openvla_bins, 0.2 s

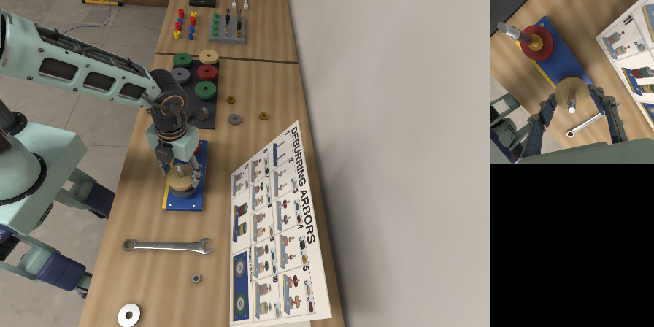R -170 29 743, -8 55 83, 93 34 -13, 74. Base. Camera 758, 9 -55 -83

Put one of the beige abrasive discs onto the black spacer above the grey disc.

127 133 134 128 128 128 118 128 128 128
